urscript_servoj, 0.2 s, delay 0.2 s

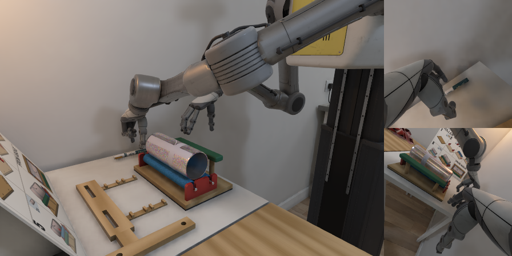R joints -24 14 -15 143 12 -74 -3, 369 -240 81, 9 3 -100, 93 34 10, 104, tips 9 -10 133, 25 112 135, 7 113 135, -11 113 131. L joints 64 5 -82 69 54 -40 18, 606 -229 50, -1 0 -100, -39 92 0, 36, tips 13 -14 128, 16 -86 128, 7 -47 80, -11 -43 72. Torso joints 821. Base. Camera 635 615 351, -25 -93 -28, -97 26 1
servoj([-0.4154, 0.2492, -0.2572, 2.4983, 0.2042, -1.2927, -0.0561]) # right
rq_move(0) # right
set_thumb([0.009, -0.010, 0.133]) # right
set_index([0.025, 0.112, 0.135]) # right
set_middle([0.007, 0.113, 0.135]) # right
set_ring([-0.011, 0.113, 0.131]) # right
servoj([1.1214, 0.0827, -1.4376, 1.2018, 0.9468, -0.6930, 0.3147]) # left
rq_move(166) # left
set_thumb([0.013, -0.014, 0.128]) # left
set_index([0.016, -0.086, 0.128]) # left
set_middle([0.007, -0.047, 0.080]) # left
set_ring([-0.011, -0.043, 0.072]) # left
set_torso([0.821])
set_base([0.000, 0.000, 0.0000])

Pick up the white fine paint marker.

servoj([1.1164, 0.0554, -1.4430, 1.1614, 0.9486, -0.6788, 0.3038]) # left
rq_move(210) # left
set_thumb([0.016, -0.026, 0.123]) # left
set_index([0.017, -0.075, 0.124]) # left
set_ring([-0.010, -0.043, 0.071]) # left
set_base([0.000, 0.000, -0.0003])
